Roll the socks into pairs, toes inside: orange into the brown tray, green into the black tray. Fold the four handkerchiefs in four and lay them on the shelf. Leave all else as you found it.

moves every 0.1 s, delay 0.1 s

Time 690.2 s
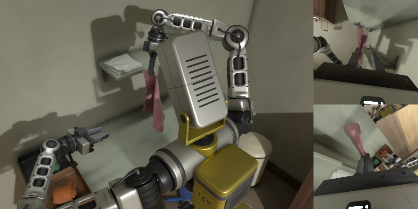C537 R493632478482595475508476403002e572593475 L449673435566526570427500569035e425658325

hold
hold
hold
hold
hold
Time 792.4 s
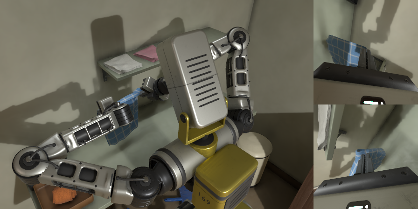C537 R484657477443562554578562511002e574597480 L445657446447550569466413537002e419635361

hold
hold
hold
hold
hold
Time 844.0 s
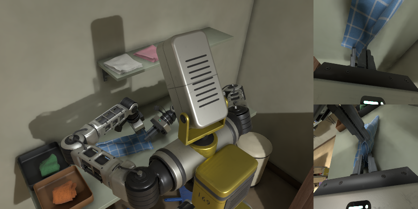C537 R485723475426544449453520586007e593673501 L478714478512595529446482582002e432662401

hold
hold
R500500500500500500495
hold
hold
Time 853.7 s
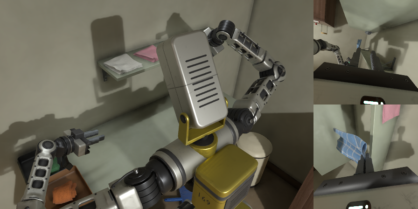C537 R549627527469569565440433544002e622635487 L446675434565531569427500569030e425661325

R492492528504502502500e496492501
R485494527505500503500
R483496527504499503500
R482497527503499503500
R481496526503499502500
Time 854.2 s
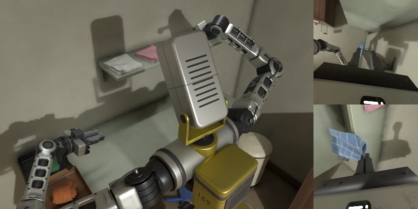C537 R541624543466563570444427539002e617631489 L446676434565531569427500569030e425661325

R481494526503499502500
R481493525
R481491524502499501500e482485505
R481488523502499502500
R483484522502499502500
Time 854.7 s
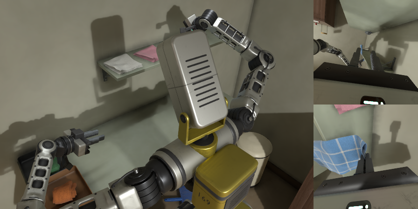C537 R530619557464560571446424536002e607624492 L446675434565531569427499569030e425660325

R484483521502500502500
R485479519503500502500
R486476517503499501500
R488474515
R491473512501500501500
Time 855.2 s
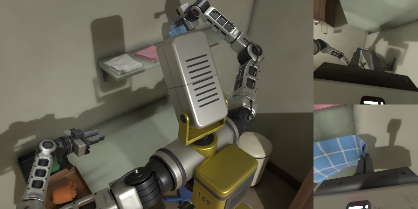C537 R523608566462557572447422534002e594617494 L446676434565531569427500569030e425660325

R494477507
R497483504e486489496
R499491502e493492496
hold
hold
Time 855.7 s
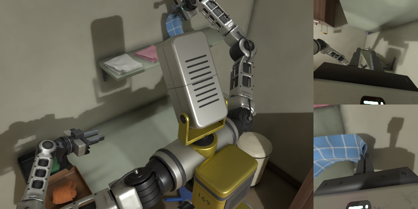C537 R521600568462557573447422533002e587612492 L446676434565531569427500569030e425661325

hold
hold
hold
hold
hold
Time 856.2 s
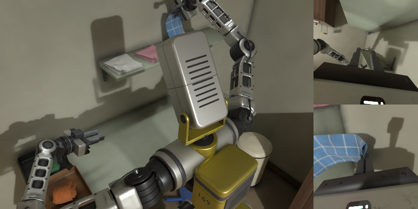C537 R521600568462557573447422533002e588612492 L446675434565531569427500569030e425661325

hold
hold
hold
R500498501
R499496501500499500500
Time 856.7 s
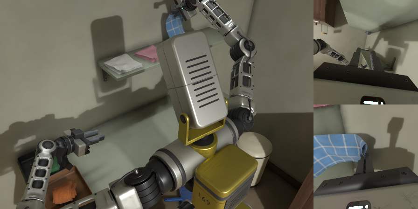C537 R521600568462557573447422533002e587612492 L446676434565531569427500569030e425661325

R498493501
R499491502500499500500
R499491501500498500500
R499492501
R499493502
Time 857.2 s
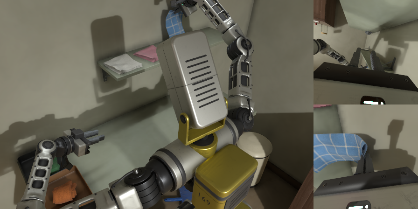C537 R520595569460557572446422532002e583610491 L446675434565531569427500569030e425661325

R499494501500499500500
hold
hold
hold
hold
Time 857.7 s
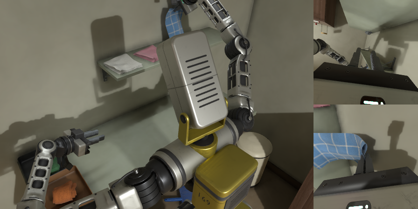C537 R520594569459557571446422532002e582609491 L446676434565531569427500569030e425661325

hold
hold
hold
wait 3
R499505501500499500500
R498510501501498500500
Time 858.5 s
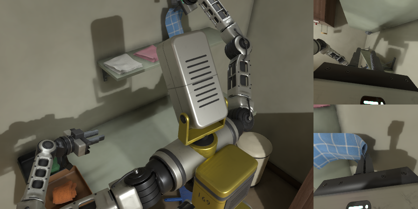C537 R520595569459557571446422531002e582610491 L446675434565531569427500569030e425661325

R497516502501497500500
R497520501500496500500
R497522501500495500500
R498522500500494500500
R499523499500494500500
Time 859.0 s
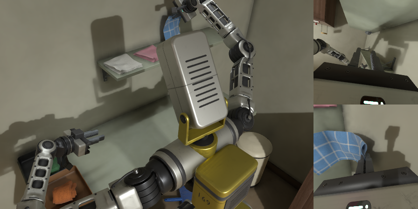C537 R519607570452556568443422525002e589616495 L446675434565531569427500569030e425661325

R500523498500494500500e516512503
R502521497500495500500e517511501
R505520495499496500500
R508519493
R511516490500499500500
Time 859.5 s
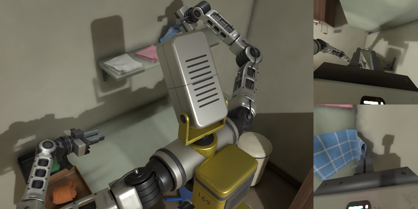C537 R521617568448557564441422522002e599623496 L446676434565531569427500569030e425661325

R513513488
R514512488
R514514489
R513515489499500501500
R512515490
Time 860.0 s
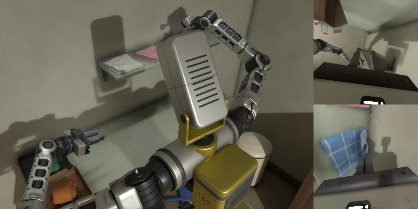C537 R529626561447556564442421522002e610631494 L446676434565531569427500569030e425661325

R512515490498499501500
R513515489
R513514489499500501500
R511510490
R508506493499500500500
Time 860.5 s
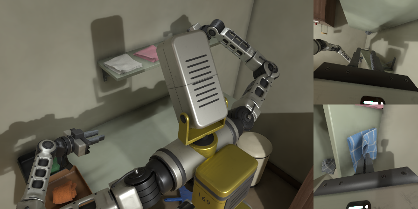C537 R535633555446556563443421523002e618639490 L446675434565531569427500569030e425661325

R504503497
hold
hold
R499499500500500500510
R498497501500500500512
R498495501
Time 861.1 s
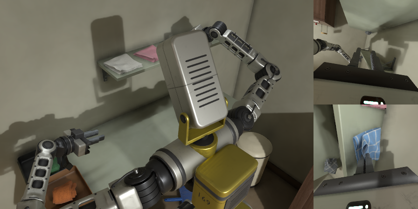C537 R536632555446556562444420523014e619639490 L446675434565531569427500569030e425661325

R498497501
hold
hold
R505499496
R510498492
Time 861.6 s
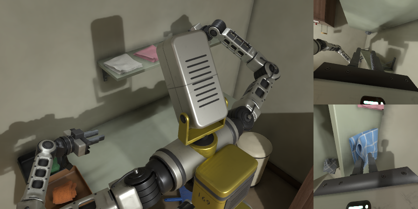C537 R535631555446557562443421523014e619639490 L446676434565531569427500569030e425661325

R512496490
R511494491
R511493491
R511492490
R511490490
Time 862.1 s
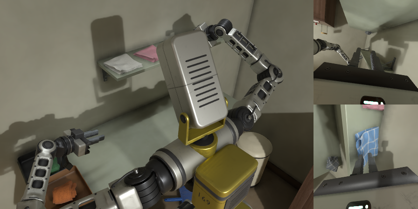C537 R542628549446557562443421523014e622641488 L446675434565531569427500569030e425661325

R511488491
R511486491
R510486491
R506491494
hold
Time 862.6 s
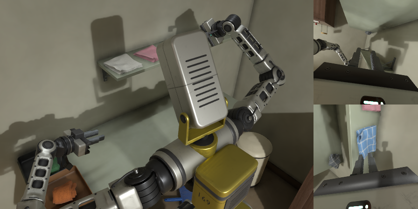C537 R548622545446557562444421523014e623641487 L446675434565531569427500569030e425661325

hold
hold
R496500501498501499500
R491500502496501497500e492485503
R485502502493501496500
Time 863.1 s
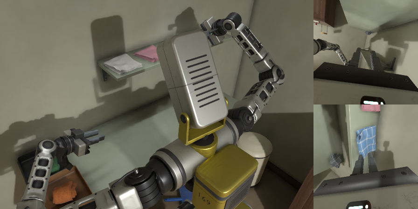C537 R546621545448560561442423526014e622638488 L446676434565531569427500569030e425661325

R482502502491502496500
R480504503490502497500
R479505503489501498500
R480508503488501500500
R482510502488501501500
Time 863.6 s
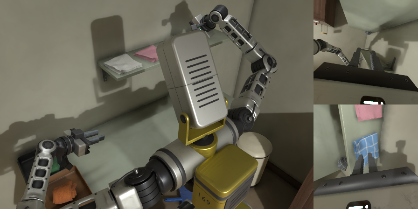C537 R534625546453574547440434544014e611628492 L446676434565531569427500569030e425661325

R486514500491500502500
R489517498494500502500
R494515497
R498511497
R500506499500500501500
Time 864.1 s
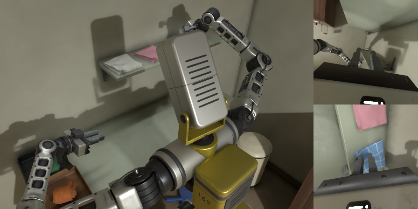C537 R530632545451577541441436549014e609629493 L446676434565531569427500569030e425661325

R500502500
hold
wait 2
R500501500
R500502500
hold
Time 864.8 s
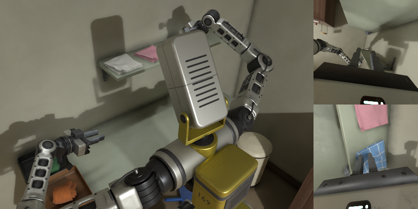C537 R530632545451577541441436549014e610630493 L446676434565531569427500569030e425661325

R500501500
R500502500
hold
R500502500
hold
hold
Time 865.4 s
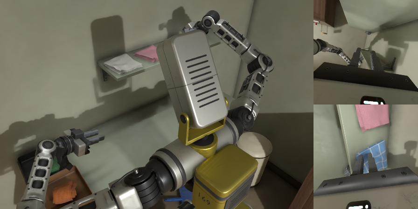C537 R530633545451577541441436549014e610630493 L446675434565531569427500569030e425661325

R500496500
R501489500
R504482498501500500500
R509479495503500500500
R514483491505501501500
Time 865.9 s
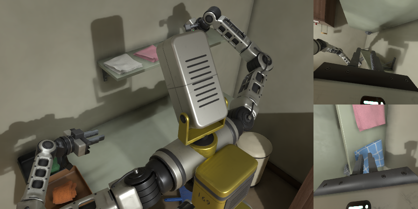C537 R533625544451575543441434547014e609628493 L446676434565531569427500569030e425661325

R518489487506503502500
R520494485507503502500
R520496485507503502500
R516498488506502502500
R511499491504502501500
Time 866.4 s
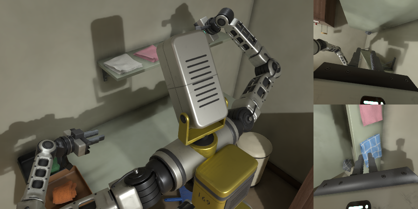C537 R542623537450568554446427542014e619635489 L446675434565531569427500569030e425661325

R506500495
hold
hold
hold
R508506498500498497500
R517513496501495493503
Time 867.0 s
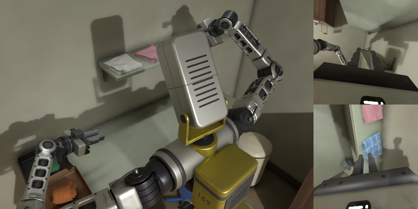C537 R544623536451567555446426541014e621637488 L446676434565531569427500569030e425661325

R526520495502493490500
R531526495503491487500
R530528497504490486500
R525527500504490486500
R520526503505490487500
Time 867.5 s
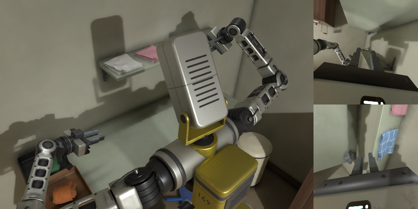C537 R559636534458574553426438527017e628648483 L446675434565531569427500569030e425661325

R517525505506489487500
R516525506506489488500
R514524505507489488500
R513524505507489488500
R513523505507489488503e505517491
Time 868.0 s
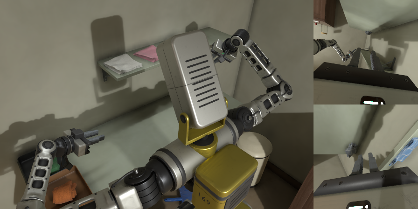C537 R568650537465576554410456503017e633657478 L446675434565531569427500569030e425661325

R512523505507489488500
R511522505507489489500
R511523505507489488500
R510521506507489488500
R509521506507489488500
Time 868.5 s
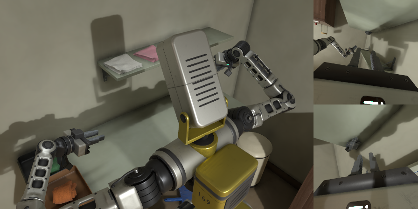C537 R574662540470576558405479478020e637665472 L446676434565531569427500569030e425660325

R509521505507490488500
R508520506507490488500
R507519506507489488500e503511491
R507519506507489488500
R506518506508490488500
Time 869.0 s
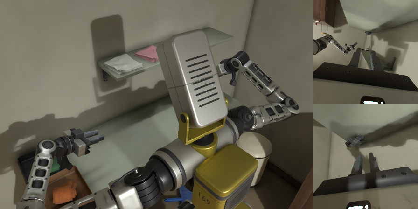C537 R579674543475574563410505457020e639670466 L446676434565531569427500569030e425661325

R506519506508490488500
R505518507507490488500
R504518507507490488500
R504518507508490488500
R504517507508490488500e502506492
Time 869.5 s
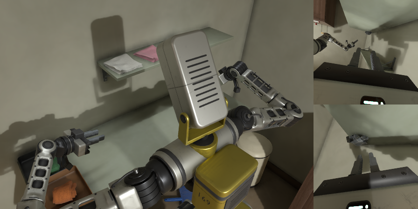C537 R582685547479569570426535443020e641672461 L446675434565531569427500569030e425661325

R504517508507490488500
R504517508507490488500
R503517508508490488500
R503516508508490488500
R503517509507490488500
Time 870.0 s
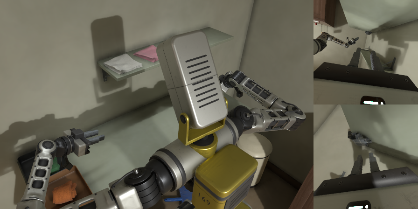C537 R583694551480563575447557437020e642672458 L446675434565531569427500569030e425661325

R503518510507491487500e500499500
R502517510508491487500e500500500
R501516512508491487500e499497504
R501517514508492487500
R499517516508492487500
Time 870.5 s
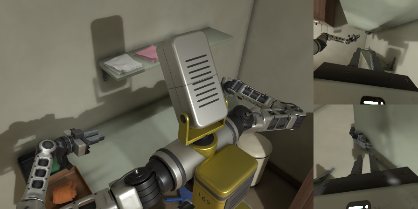C537 R584703558481556580475576441020e642671460 L446675434565531569427499569030e425660325

R498516518507492486500e495487518
R497516520508493486500e493482523
R496516520508494487500e491483524
R496512516506495489500e491487520
R497508512504496492500e492491515
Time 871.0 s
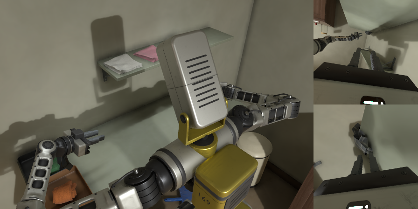C537 R582713569483548586505588452020e638663471 L446676434565531569427500569030e425661325

R499504506502498496500
hold
hold
R500503502
R499506505
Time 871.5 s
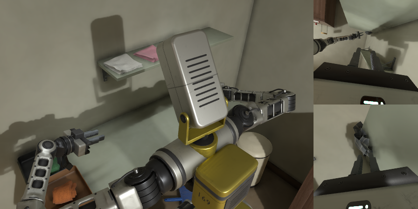C537 R582714571483547587509588454020e636662473 L446676434565531569427500569030e425660325

R498509508e492492513
R498510510e490488516
R498510512e487488517
R497507514
R497504516
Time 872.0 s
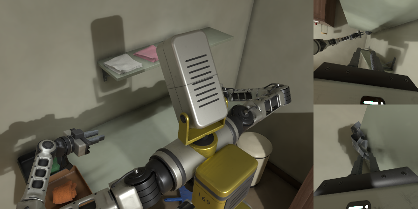C537 R581719576483547587509588454020e630656482 L446675434565531569427499569030e425660325

R497503516e486494514
R497501516e488497511
R497500515e489499510 Le500497501
R497500512e492501507 Le501495500
R499501509
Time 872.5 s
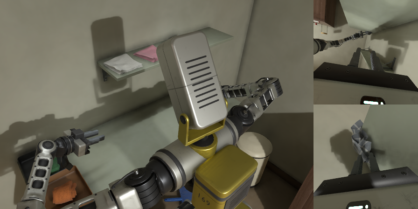C537 R579720585483547587509588454020e623655488 L446675434565531569427500569030e425660325

hold
hold
R500500500
hold
R500500500500499500490
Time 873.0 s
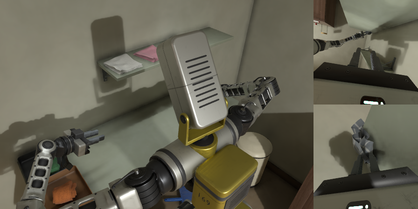C537 R578720586483547587509588454016e623655489 L446676434565531569427500569030e425660325

hold
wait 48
R500500500500500500495
R500499500500500500495
R500499500500501500495
hold
